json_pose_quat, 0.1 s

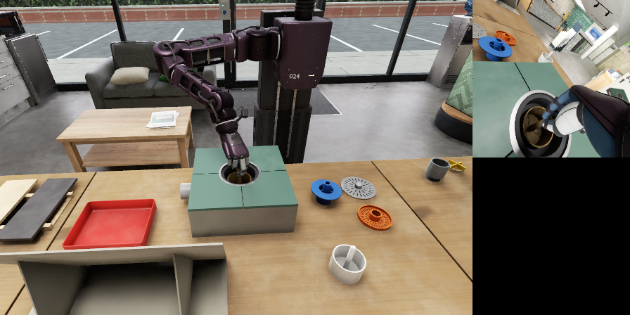R 432 -259 107, 0 0 -100, 92 38 0, 1, tips 13 33 104, 19 43 104, 5 51 105, -8 35 47, -18 35 43. Base. Camera 1027 -313 567, -82 6 -57, 8 100 -1
{"arm": {"position": [0.432, -0.259, 0.107], "rotation": [0.000, -0.557, -0.831, -0.001], "gripper": 0.001, "thumb": [0.013, 0.033, 0.104], "index": [0.019, 0.043, 0.104], "middle": [0.005, 0.051, 0.105], "ring": [-0.008, 0.035, 0.047], "little": [-0.018, 0.035, 0.043]}, "base": [0.000, 0.000, 0.000]}

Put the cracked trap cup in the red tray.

{"arm": {"position": [0.432, -0.259, 0.116], "gripper": 0.000, "thumb": [0.013, 0.047, 0.099], "index": [0.018, 0.041, 0.103], "middle": [0.004, 0.040, 0.100], "ring": [-0.009, 0.036, 0.046]}}
